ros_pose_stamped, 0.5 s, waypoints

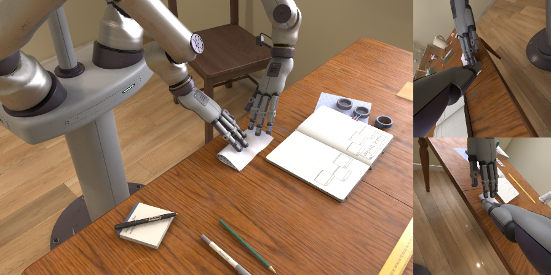R 430 67 753, -14 -5 -99, 93 34 -15, 35, tips 61 114 82, 33 159 105, 6 171 109, -22 162 105. L 543 264 770, 24 19 -95, -7 98 18, 33, tips 61 -114 82, 33 -158 106, 5 -170 110, -22 -160 106. Camera 943 -562 1441, -47 59 -65, 79 62 0
right_pose: {position: {x: 0.4297, y: 0.0666, z: 0.7534}, orientation: {x: -0.570, y: -0.818, z: 0.060, w: 0.041}}
right_gripper: {position: 0.0346}
right_thumb: {thumb_x: 0.0612, thumb_y: 0.1141, thumb_z: 0.0823}
right_index: {index_x: 0.0335, index_y: 0.1589, index_z: 0.1054}
right_middle: {middle_x: 0.0055, middle_y: 0.1714, middle_z: 0.1091}
right_ring: {ring_x: -0.0224, ring_y: 0.1617, ring_z: 0.1046}
left_pose: {position: {x: 0.5429, y: 0.2637, z: 0.7704}, orientation: {x: -0.023, y: 0.988, z: 0.095, w: 0.122}}
left_gripper: {position: 0.0334}
left_thumb: {thumb_x: 0.0613, thumb_y: -0.1144, thumb_z: 0.0816}
left_index: {index_x: 0.0334, index_y: -0.1583, index_z: 0.1057}
left_middle: {middle_x: 0.0055, middle_y: -0.1704, middle_z: 0.1103}
left_ring: {ring_x: -0.0222, ring_y: -0.1603, ring_z: 0.1061}

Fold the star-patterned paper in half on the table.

right_pose: {position: {x: 0.4256, y: 0.0649, z: 0.7486}, orientation: {x: -0.568, y: -0.819, z: 0.072, w: 0.050}}
right_gripper: {position: 0.0195}
right_thumb: {thumb_x: 0.0611, thumb_y: 0.1139, thumb_z: 0.0826}
right_index: {index_x: 0.0331, index_y: 0.1583, index_z: 0.1057}
right_middle: {middle_x: 0.0055, middle_y: 0.1621, middle_z: 0.1184}
right_ring: {ring_x: -0.0223, ring_y: 0.1615, ring_z: 0.1047}
left_pose: {position: {x: 0.5431, y: 0.2643, z: 0.7476}, orientation: {x: -0.023, y: 0.988, z: 0.095, w: 0.123}}
left_gripper: {position: 0.0333}
left_thumb: {thumb_x: 0.0608, thumb_y: -0.1143, thumb_z: 0.0821}
left_index: {index_x: 0.0335, index_y: -0.1591, index_z: 0.1056}
left_middle: {middle_x: 0.0055, middle_y: -0.1700, middle_z: 0.1099}
left_ring: {ring_x: -0.0221, ring_y: -0.1602, ring_z: 0.1062}
